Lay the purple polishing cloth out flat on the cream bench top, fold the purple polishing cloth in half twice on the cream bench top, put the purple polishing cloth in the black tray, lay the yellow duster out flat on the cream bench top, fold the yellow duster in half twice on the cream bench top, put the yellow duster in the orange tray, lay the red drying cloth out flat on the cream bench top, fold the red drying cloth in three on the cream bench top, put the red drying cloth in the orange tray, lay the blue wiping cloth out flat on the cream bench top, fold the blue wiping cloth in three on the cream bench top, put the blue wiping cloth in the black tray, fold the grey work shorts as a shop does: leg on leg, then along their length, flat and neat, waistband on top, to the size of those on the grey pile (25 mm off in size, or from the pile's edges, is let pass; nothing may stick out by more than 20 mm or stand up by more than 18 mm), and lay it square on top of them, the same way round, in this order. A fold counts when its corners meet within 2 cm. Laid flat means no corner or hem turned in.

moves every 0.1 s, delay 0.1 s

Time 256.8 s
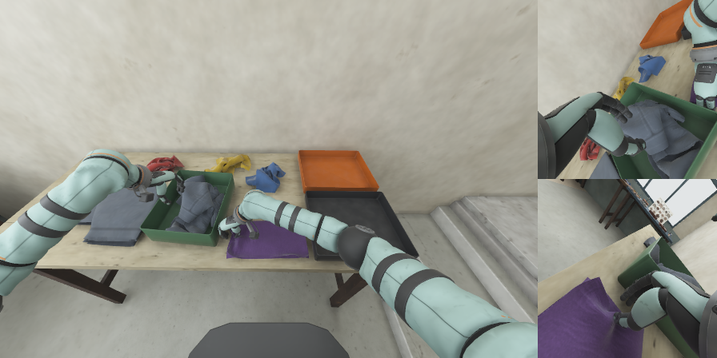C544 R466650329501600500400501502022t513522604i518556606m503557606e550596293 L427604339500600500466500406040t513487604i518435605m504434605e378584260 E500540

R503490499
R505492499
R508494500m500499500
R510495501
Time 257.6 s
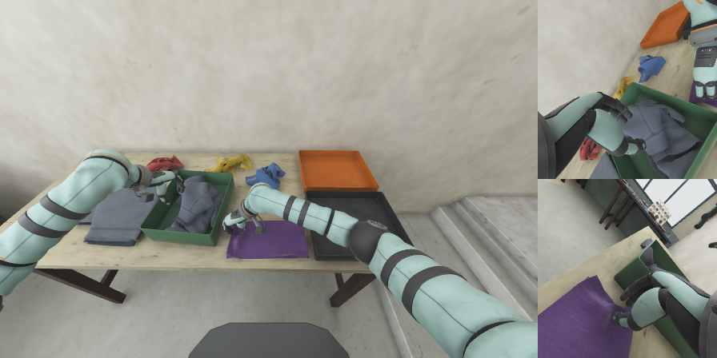C544 R471643330501600500400501502022t513522604i518556606m503557606e556594296 L427604339500600500466500406040t513487604i518435605m504434605e378584260 E500540

R504499500
hold
hold
R502503499t500497500i500503500m500503500
R504506500501501500500t500492500i500508500m500508500
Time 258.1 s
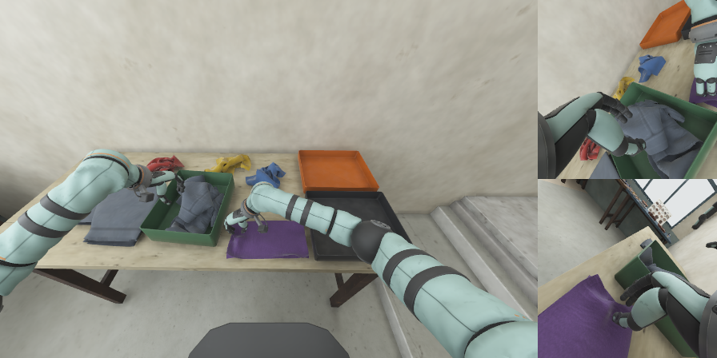C544 R472643330501600500400501502022t513522604i518556606m503557606e558594296 L427604339500600500466500406040t513487604i518435605m504434605e378584260 E500540

R506507500501501501500t500492500i500508500
R506506499
hold
hold
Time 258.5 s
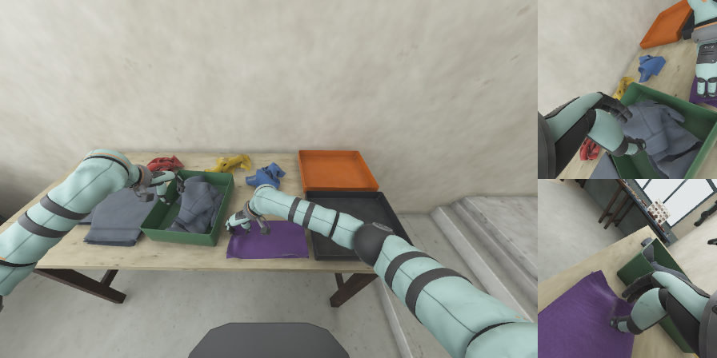C544 R474645331500600501400500503037t512515604i518564606m503564606e559595295 L427604339500600500466500406040t513487604i518435605m504434605e378584260 E500540

hold
R500506500
R499512501
R499513500
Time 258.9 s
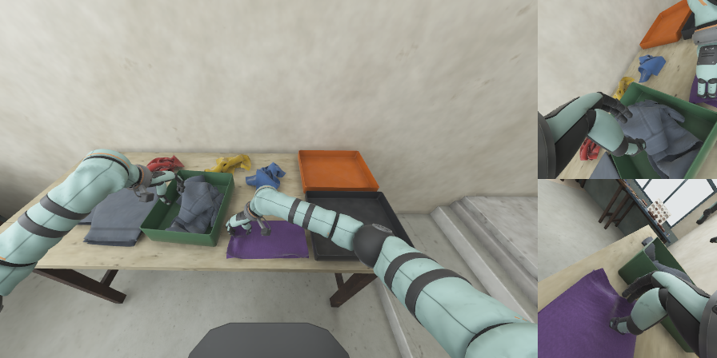C544 R474647331500600501400500502038t512514604i518565606m503565606e559596294 L427604339500600500466500406040t513487604i518435605m504434605e378584260 E500540

R500512500500500499500
R501511500
R501509500
Rm500501500
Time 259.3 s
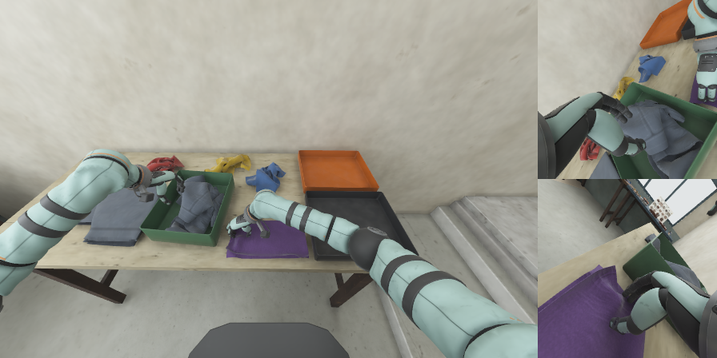C544 R474652331501600500400501503038t512514604i518565606m503564605e557597293 L427604339500600500466500406040t513487604i518435605m504434605e378584261 E500540

hold
hold
R500502499
hold
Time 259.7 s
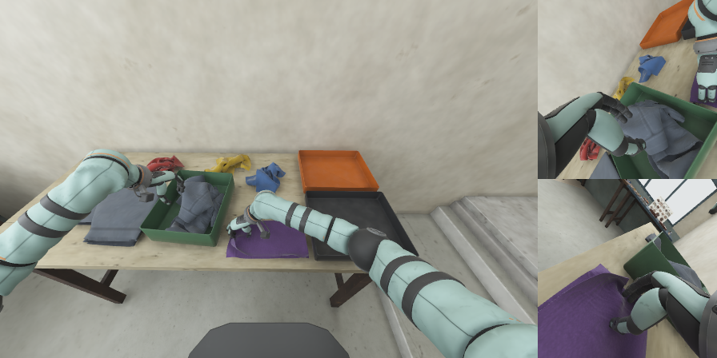C544 R474652331501600500400501503038t512514604i518565605m503564605e556597293 L427604339500600500466500406040t513487604i518435605m504434605e378584261 E500540

R501503499m501502500
R501504499
hold
hold
Ri500501500
R501504499m500502501
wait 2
R501504500500500500500
R501504500500500501500m500503501
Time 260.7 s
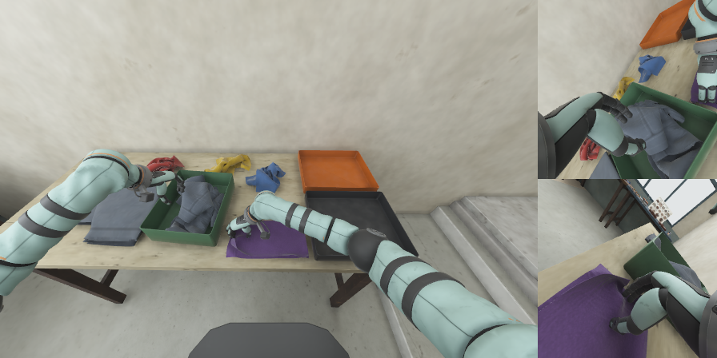C544 R474653331500600501400500503038t512514604i518565605m504564605e556598293 L427604339500600500466500406040t513487604i518435605m504434605e378584261 E500540

R501504499
R501504499500500500500m499503501
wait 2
Rt500502500i500498500m500499501
Rt500508500i500492500m500492500
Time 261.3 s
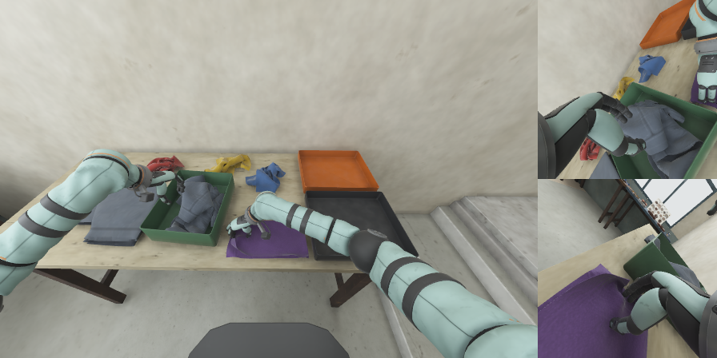C544 R474653331499600501400499503038t512514604i518565605m503565605e557598293 L427604339500600500466500406040t513487604i518435605m504434605e378584261 E500540

Rt500512500i500488500m500488500
Rt500511500i500488500m500488500
Rt501511500i500494500m500495500
Rt501504500i500494500m500495500
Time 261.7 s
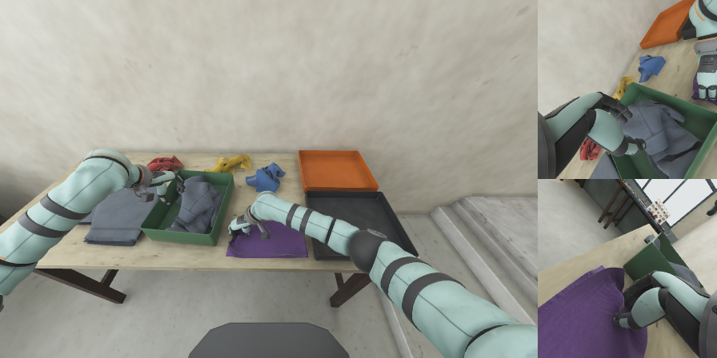C544 R474653331499600501400499503018t512523605i518555606m503553605e557598293 L427604339500600500466500406040t513487604i518435605m504434605e378584261 E500540

Rt501505500i500495500
Rt501504499i500495499m500498500
Rt501512497i500491497m500497499
Rt501517494i499487496m500494498
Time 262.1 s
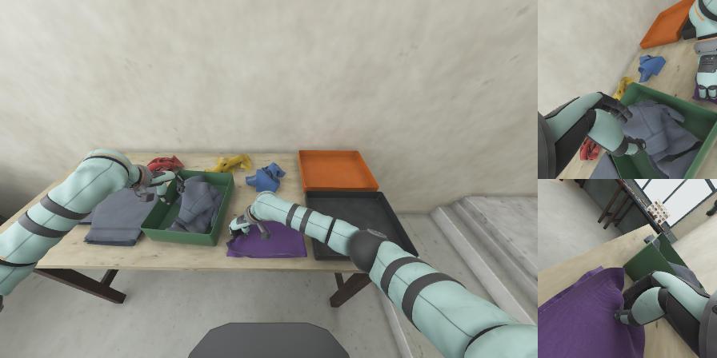C544 R473653331499600501400499503012t513527605i518552606m503550605e557598293 L427604339500600500466500406040t513487604i518435605m504434605e378584261 E500540

Rt501516494i499488496
hold
R502503500t501510496
hold
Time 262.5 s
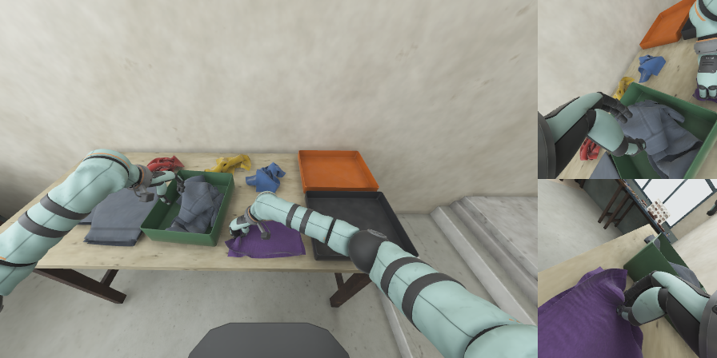C544 R474653331499600501400499503000t514535602i517548605m503547604e557598293 L427604339500600500466500406040t513487604i518435605m504434605e378584261 E500540

Rt500507498i500492497
Rt500505499i500493498m501499500
Rt500503499i500494498
R502502499t500505498i500493497m500498499
R501500499t500506498i500492497
R501499499
hold
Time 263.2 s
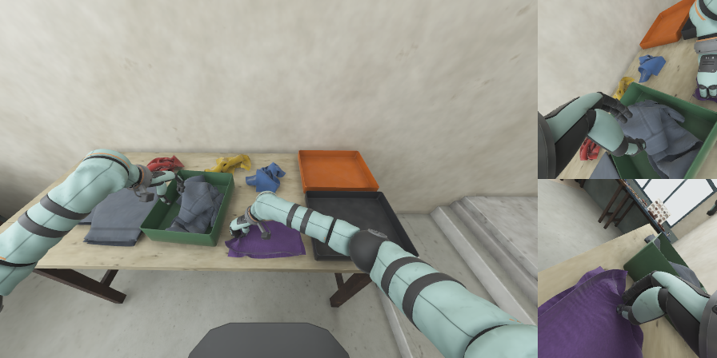C544 R474652331499600501400499503000t514535602i518548605m503547604e557598292 L427604339500600500466500406040t513487604i518435605m504434605e378584261 E500540

hold
hold
R500498499
R501495499
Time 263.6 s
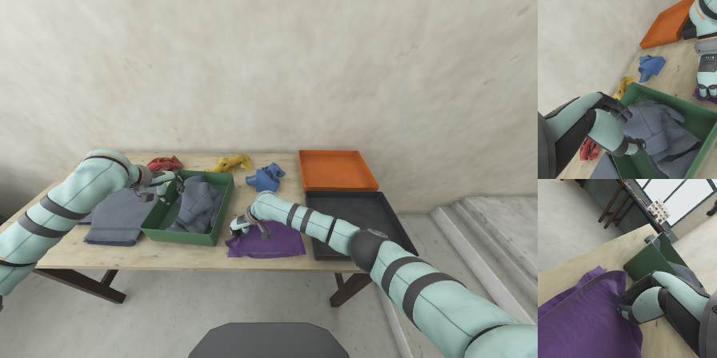C544 R474652331499600501400499503000t514535603i518547605m503547605e557598293 L427604339500600500466500406040t513487604i518435605m504434605e378584261 E500540

R501492499
R502491499
R504490499500500501500
R506491499
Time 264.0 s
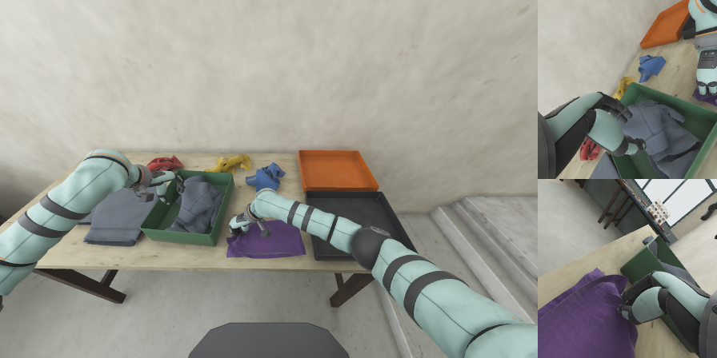C544 R474649331499600501400499503000t514535603i518547605m503547605e558597293 L427604339500600500466500406040t513487604i518435605m504434605e378584260 E500540

R507491499
R508491500
R508491500
R508491499
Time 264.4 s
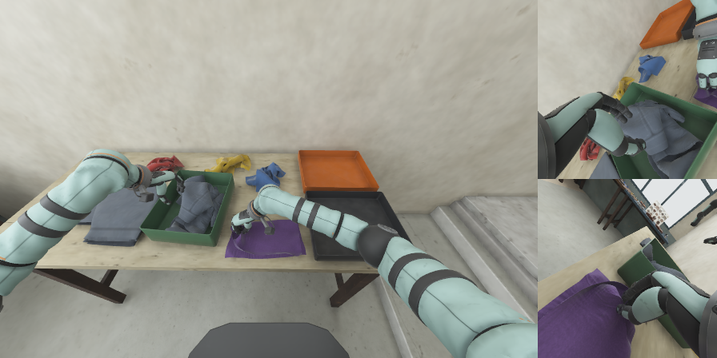C544 R477644331498600501400498503000t514535603i518547605m503547605e562596294 L427604339500600500466500406040t513487604i518435605m504434605e378584260 E500540

R508492499
R508492499
R506493499
R504496499
